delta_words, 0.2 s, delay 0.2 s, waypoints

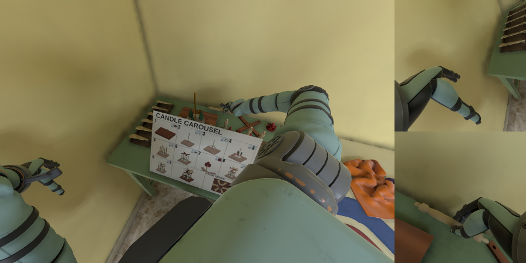R 203 581 641, -32 91 25, 39 -11 91, 10, tips 13 26 105, 20 49 105, 5 49 105. L -391 400 131, 0 100 0, 66 0 -75, 81, tips 13 10 103, 18 -89 104, 3 -90 105. Base. Head -41 49. Camera 628, 3 78 62, 100 -4 0

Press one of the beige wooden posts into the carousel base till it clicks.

R right 1 up 85 near 26 tipnear 7 ccw 10 tipright 18 close 10t501505499i500497500m500498499 L right 0 tipaway 0 B500500500 E504500
